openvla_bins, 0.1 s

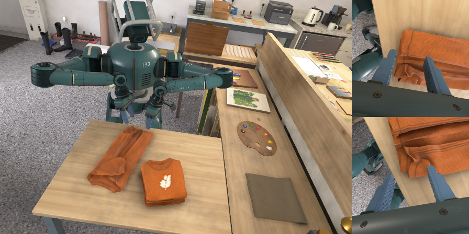R -239 5 1136, 14 87 47, -28 49 -83, 54. L -129 35 1121, -28 79 55, -28 48 -83, 44. Base. Camera 802, 12 -78 -61

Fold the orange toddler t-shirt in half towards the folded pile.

127 132 131 126 128 128 125 127 132 131 128 128 128 100 128 128 128
